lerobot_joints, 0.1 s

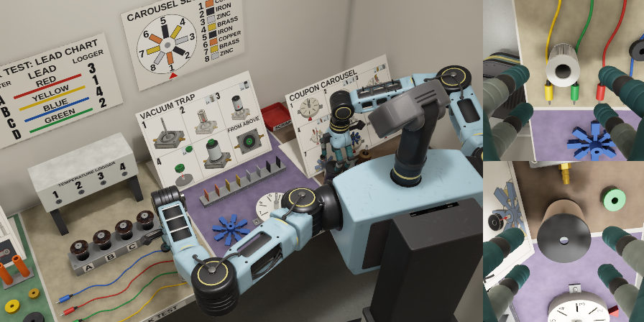R joints 101 17 -108 95 100 -75 -114, 441 -10 121, 0 0 -100, -99 -16 0, 62, tips 18 -39 130, 19 39 131, -19 39 131, -19 -39 131. L joints 84 128 -92 120 -91 82 8, 223 539 123, 0 0 -100, 96 27 0, 55, tips 19 36 131, 19 -35 131, -19 -35 131, -19 36 131. Torso joints 705. Base. Camera -628 509 1315, 69 -13 -71, -24 -97 -5
{"right_j1.pos": 101.3, "right_j2.pos": 16.8, "right_j3.pos": -107.9, "right_j4.pos": 95.2, "right_j5.pos": 99.6, "right_j6.pos": -74.6, "right_j7.pos": -114.1, "right_grip.pos": 55, "right_thumb_x.pos": 18.2, "right_thumb_y.pos": -39.1, "right_thumb_z.pos": 130.5, "right_index_x.pos": 18.6, "right_index_y.pos": 39.1, "right_index_z.pos": 131.0, "right_middle_x.pos": -18.6, "right_middle_y.pos": 39.2, "right_middle_z.pos": 130.9, "right_ring_x.pos": -18.6, "right_ring_y.pos": -39.1, "right_ring_z.pos": 130.7, "left_j1.pos": 83.8, "left_j2.pos": 127.5, "left_j3.pos": -92.3, "left_j4.pos": 120.4, "left_j5.pos": -90.6, "left_j6.pos": 81.9, "left_j7.pos": 8.3, "left_grip.pos": 49, "left_thumb_x.pos": 18.6, "left_thumb_y.pos": 35.8, "left_thumb_z.pos": 131.2, "left_index_x.pos": 18.6, "left_index_y.pos": -35.4, "left_index_z.pos": 131.4, "left_middle_x.pos": -18.6, "left_middle_y.pos": -35.4, "left_middle_z.pos": 131.5, "left_ring_x.pos": -18.6, "left_ring_y.pos": 35.9, "left_ring_z.pos": 131.2, "t1.pos": 705.0, "forward.pos": 0.0, "left.pos": 0.0, "turn_left.pos": 0.0}

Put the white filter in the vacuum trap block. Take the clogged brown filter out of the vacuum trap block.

{"right_j1.pos": 105.6, "right_j2.pos": 23.5, "right_j3.pos": -107.0, "right_j4.pos": 98.5, "right_j5.pos": 102.8, "right_j6.pos": -77.7, "right_j7.pos": -118.1, "right_grip.pos": 52, "right_thumb_x.pos": 18.2, "right_thumb_y.pos": -36.1, "right_thumb_z.pos": 130.5, "right_index_x.pos": 18.6, "right_index_y.pos": 35.5, "right_index_z.pos": 131.0, "right_middle_x.pos": -18.6, "right_middle_y.pos": 35.7, "right_middle_z.pos": 130.9, "right_ring_x.pos": -18.6, "right_ring_y.pos": -35.1, "right_ring_z.pos": 130.7, "left_j1.pos": 83.8, "left_j2.pos": 127.5, "left_j3.pos": -92.3, "left_j4.pos": 120.6, "left_j5.pos": -90.7, "left_j6.pos": 81.8, "left_j7.pos": 8.4, "left_grip.pos": 50, "left_thumb_x.pos": 18.6, "left_thumb_y.pos": 36.3, "left_thumb_z.pos": 131.3, "left_index_x.pos": 18.6, "left_index_y.pos": -35.7, "left_index_z.pos": 131.5, "left_middle_x.pos": -18.6, "left_middle_y.pos": -35.7, "left_middle_z.pos": 131.5, "left_ring_x.pos": -18.6, "left_ring_y.pos": 36.3, "left_ring_z.pos": 131.3, "t1.pos": 705.4, "forward.pos": 0.0, "left.pos": 0.0, "turn_left.pos": 0.0}
